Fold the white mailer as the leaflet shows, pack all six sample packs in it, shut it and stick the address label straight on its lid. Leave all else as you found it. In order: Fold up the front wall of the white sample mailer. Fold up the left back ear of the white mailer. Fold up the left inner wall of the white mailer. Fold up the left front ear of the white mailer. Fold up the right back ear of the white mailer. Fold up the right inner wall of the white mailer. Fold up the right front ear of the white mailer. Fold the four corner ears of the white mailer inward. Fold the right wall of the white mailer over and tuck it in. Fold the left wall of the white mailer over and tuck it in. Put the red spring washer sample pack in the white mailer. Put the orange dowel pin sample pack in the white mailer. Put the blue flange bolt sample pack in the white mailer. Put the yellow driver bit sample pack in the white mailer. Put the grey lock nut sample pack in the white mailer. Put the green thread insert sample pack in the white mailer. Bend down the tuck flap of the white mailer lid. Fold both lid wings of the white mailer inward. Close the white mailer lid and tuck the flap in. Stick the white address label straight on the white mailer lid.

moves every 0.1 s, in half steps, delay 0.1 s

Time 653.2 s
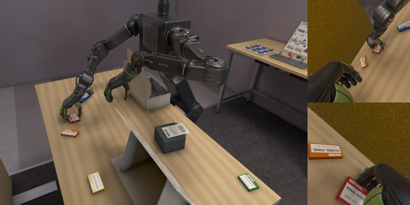C532 R389679488500600500418500443050t516516624i521581626m504581625r487580621l472578609e412614579 L458628461500600500600500501050t515486624i521421626m504421626r488420621l472418609e553579432

hold
hold
R502450504500496500500
R501404506500490500500
R501384513500486500500e465448525
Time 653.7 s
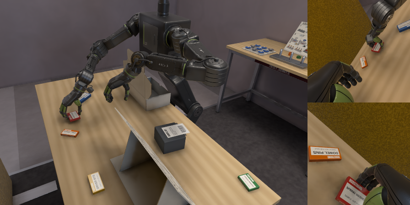C532 R389669488500600500420500440050t516515624i521580625m504580625r488580622l472576609e409610581 L457628461500600501600500501050t515486624i521421626m504421626r488420621l472418609e553579432

R505392526500484500500e465448534
R506406552500484500500e467456557
R508430571500484500500e473468572
R506458552
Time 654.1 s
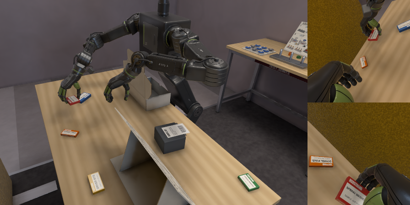C532 R390650498499600500428499431050t516515624i521580625m504580625r488580622l472576609e403601593 L458628461500600501600500501050t515486624i521421626m504421626r488420621l472418609e554579432

R504484523
hold
Rt499521496i500488499
hold
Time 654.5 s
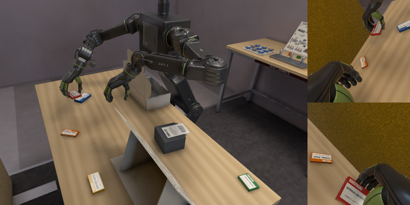C532 R391648500500600500428500430050t516515624i521580625m504580625r488580622l472576609e402600595 L457628461500600500600500501050t515486624i521421626m504421626r488420621l472418609e554579432

hold
hold
hold
hold
